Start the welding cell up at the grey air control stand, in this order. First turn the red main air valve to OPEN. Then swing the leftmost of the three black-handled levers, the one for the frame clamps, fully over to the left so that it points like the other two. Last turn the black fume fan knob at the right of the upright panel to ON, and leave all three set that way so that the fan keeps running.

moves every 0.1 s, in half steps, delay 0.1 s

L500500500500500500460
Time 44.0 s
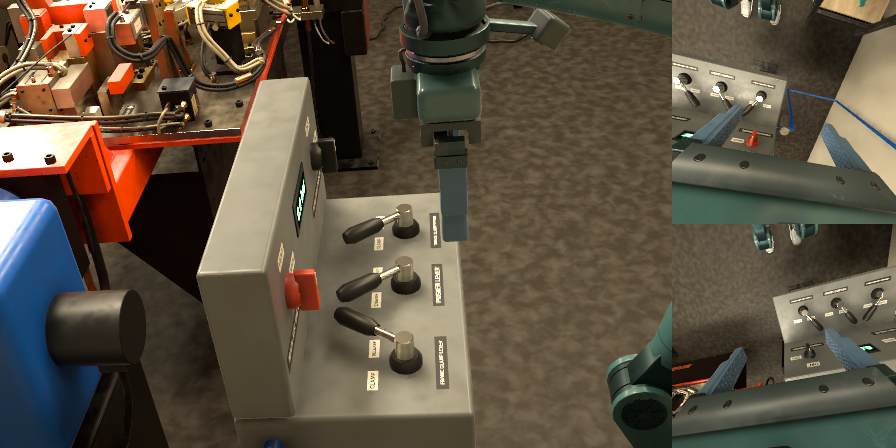C534 R513597507500600500494500400110e559561564 L515604408500600500494500400110e577556367

L500502498498498508460
L499504494493494519460
L497510487491492537460
L494516482491492560460
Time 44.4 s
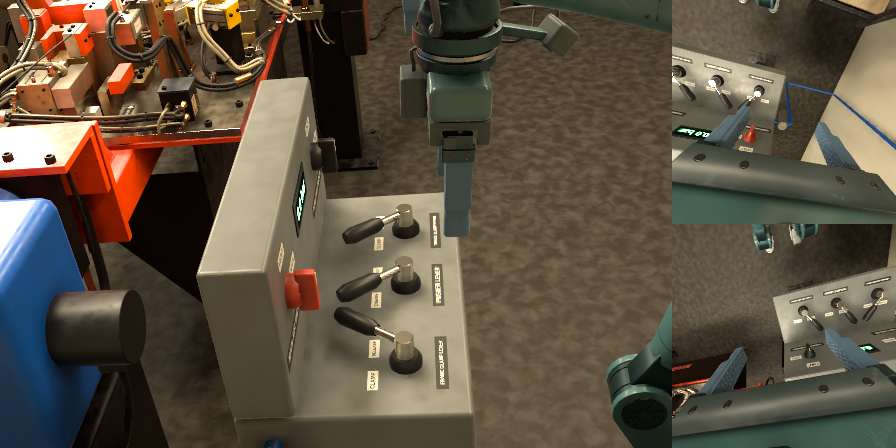C534 R513597507500600500494500400110e559561564 L514604407490599496497496400087e579556366

L491522479498500574460
L486526482506510578460
L480528491514518576464
L474530498519526573500
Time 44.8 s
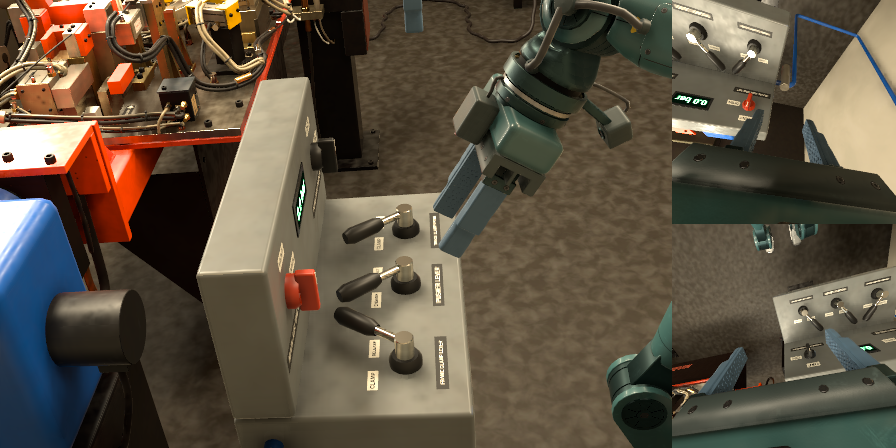C534 R514597507500600500494500400110e559561564 L512610403440580499497496400051e594570352

L468532504520530569500
L464538512523534567500e572672499
L462542521520530561500e555620511
L461544525514518545500e516562512
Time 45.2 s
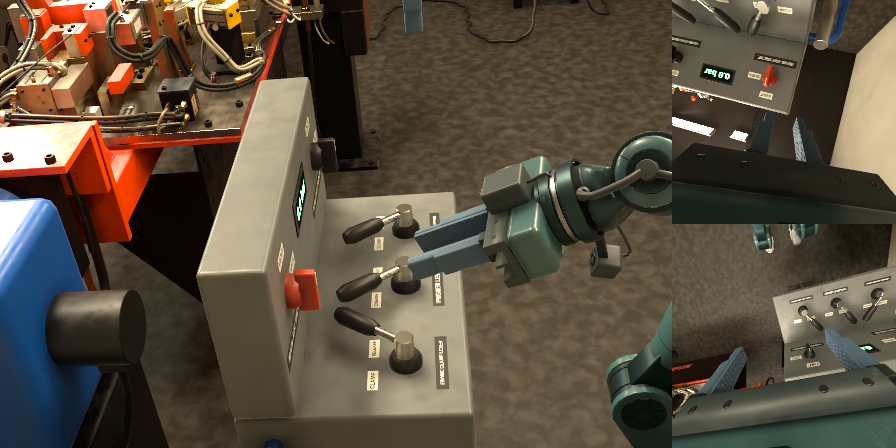C534 R513597507500600500493500400110e559561564 L504617405412539527473505404028e609609345

L459544533510514535500
L460546536505504522500
L460544537502490507500e456608547
L459540539498482500500e445614563
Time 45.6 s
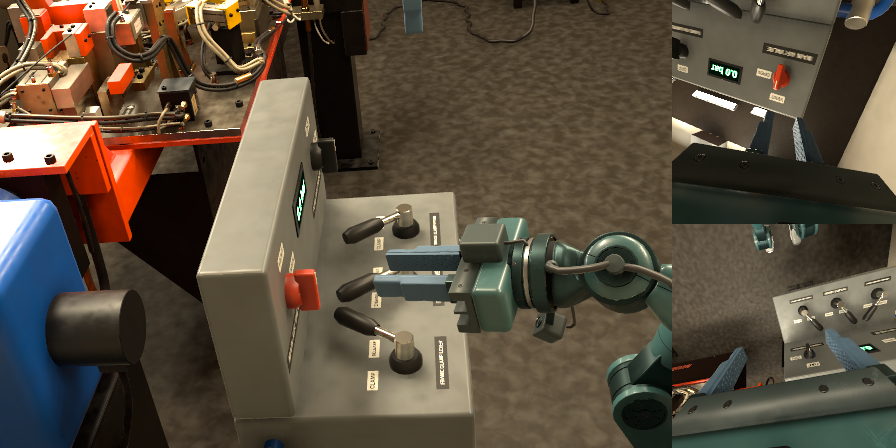C534 R513597507500600500494500400110e559561564 L496626413408516534466504406028e609624349

L457540541495478495500e440612578
L450542543492470490500e426608599
L445538540493468488500
L449530531495476488500
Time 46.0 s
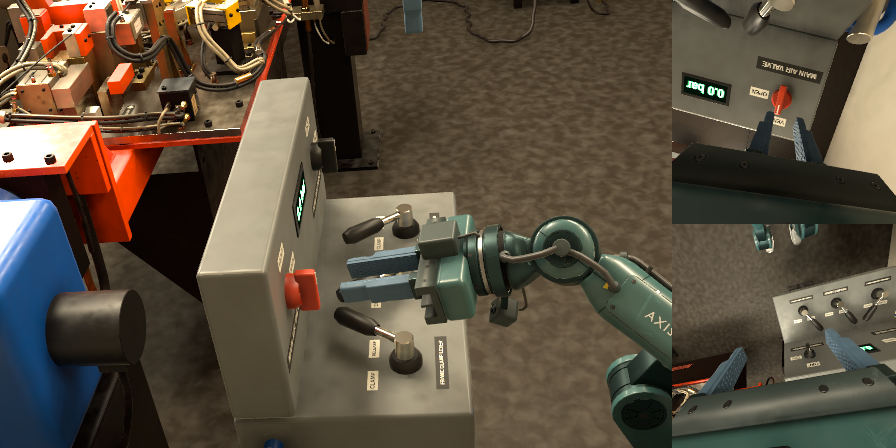C534 R513597507500600500494500400110e559561564 L486635422404521516484502401028e595649366

L459522515498486493500
L472512505499494498500
L485506502
hold
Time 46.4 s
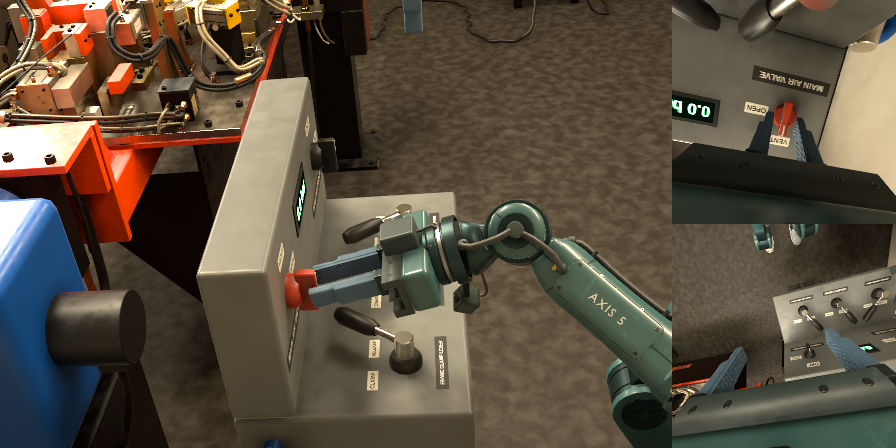C534 R513597507500600500494500400110e559561564 L478639426403525507493500400028e585656379

hold
L494502499500500500488
L490504500500500500472
L492502500498500500500
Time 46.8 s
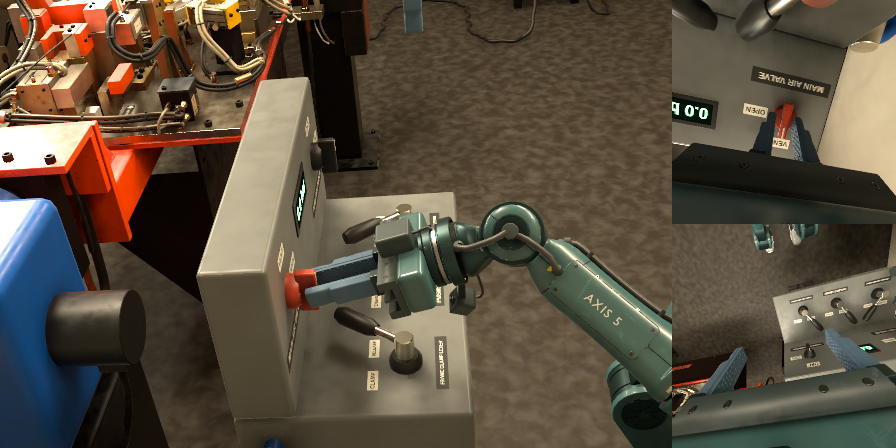C534 R513597507500600500494500400110e559561564 L477639426404526507493500400018e584656379

L498500500494500499500
L500500502484500500500
L500500502469500501500
L500500502448500504500
